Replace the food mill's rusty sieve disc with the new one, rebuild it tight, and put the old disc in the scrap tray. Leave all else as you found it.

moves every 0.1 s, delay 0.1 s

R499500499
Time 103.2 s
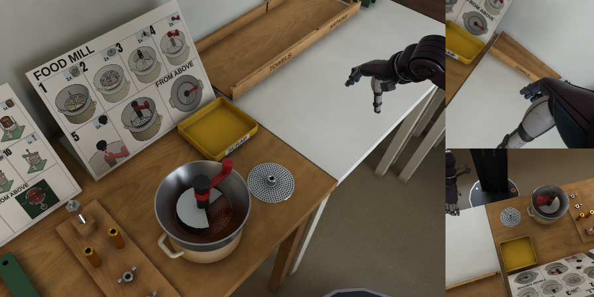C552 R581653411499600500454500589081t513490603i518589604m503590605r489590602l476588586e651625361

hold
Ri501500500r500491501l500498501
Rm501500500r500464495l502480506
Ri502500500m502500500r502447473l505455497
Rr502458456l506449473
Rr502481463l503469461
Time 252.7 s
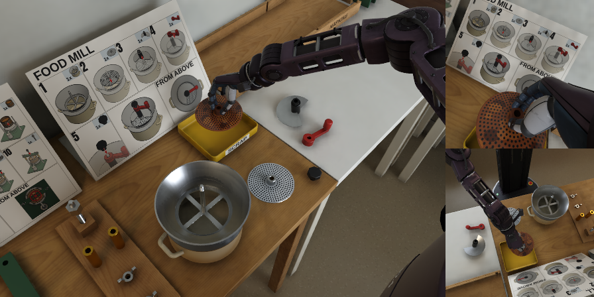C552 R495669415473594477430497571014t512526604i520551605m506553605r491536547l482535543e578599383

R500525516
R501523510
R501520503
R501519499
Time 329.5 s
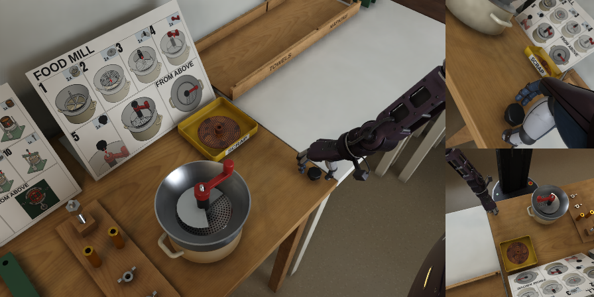C552 R556693383499600500409500540048t513509604i520569606m505570605r492534555l482532550e608590371

R499500500t500504500i500495500m500495500
Rt500504500i500494500m500495500
Rt500504500i500494500m500495500
Rt500504500i500494500m500495500
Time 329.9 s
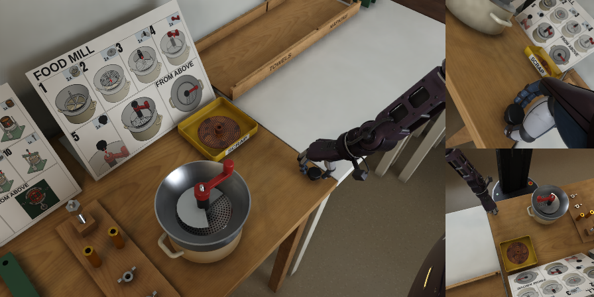C552 R556693383499600500409500541035t513515604i520562606m505563605r492534555l482532550e607590371

Rt500499500i499498500m500495500
Rm500495500
Rt500505499i499496499m500499499l500501499
Rt500511499i500494499m500499499r500501498
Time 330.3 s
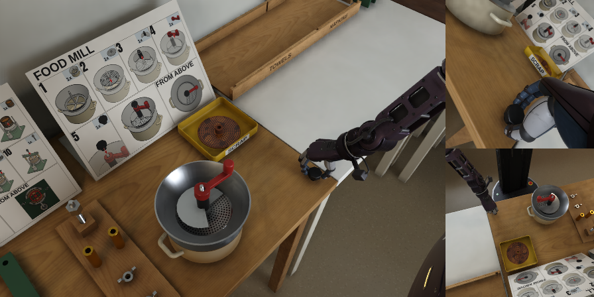C552 R555693383499600500409500540032t513514605i520559606m505558606r492534555l482532550e607590371

Rt501514498i500493499m500498499r500500497l500500498
Rt501512498m500496499l500500498
Ri499492498m500495498r500500498
Rr500500498l501500498
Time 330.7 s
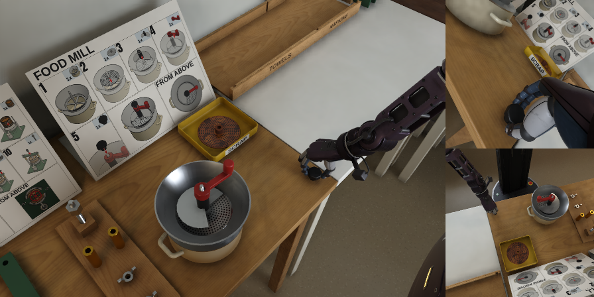C552 R556693383499600500409500540029t512517604i521558606m505559605r492534553l482533548e607590371

Rr500500498
hold
Rt502512498r500500498l500500498
hold
Rt502515497i498492498m499495499r500501498l500500498
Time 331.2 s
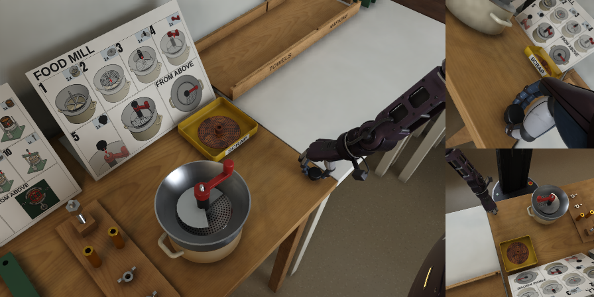C552 R555693383499600500409500540029t513516604i521558606m506558605r492534550l482533545e607590371

Rt503524493i498487496m499491497l500501499
R499499499t503528491i498485495m499488496l500501499
R499495499t503528491i498484495r499501499
R499492499l500501499
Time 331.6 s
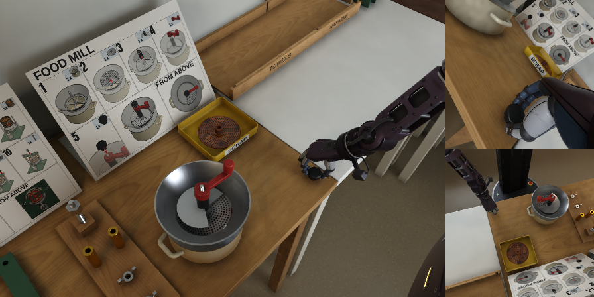C552 R555693383499600500409500540028t513517604i521557606m504557605r492535548l482534544e607589372

R500490499
R500490499
R499493499r500501499
R499496499
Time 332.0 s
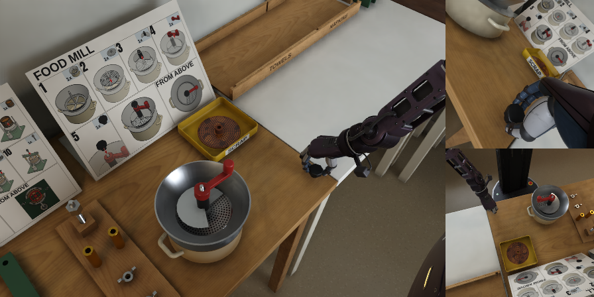C552 R555689383499600500409500541027t513517604i520557606m504557605r491535547l482535543e608586373

hold
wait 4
R498499500
hold
hold
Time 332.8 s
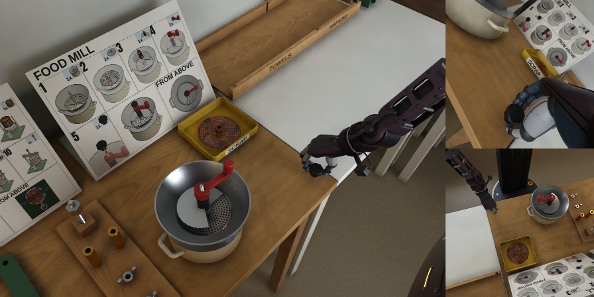C552 R555689383499600500409500540027t513517604i520557606m504557605r491536547l482535543e608586373

hold
R497487498500493500500
R495475497500486500500
R493468496500482500500
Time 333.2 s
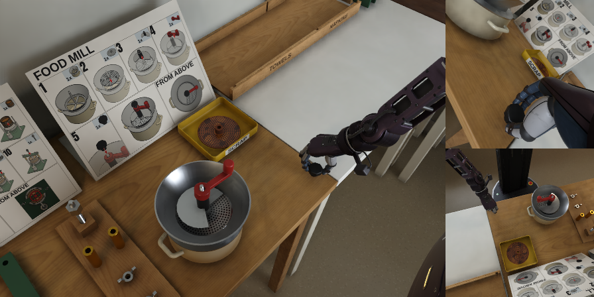C552 R555686383499600500406500535027t513517604i520557606m504557605r491536547l482535543e610583374

R492468495500481500500
R490470494500482500500
R488472493500482500500
R486473492500482500500
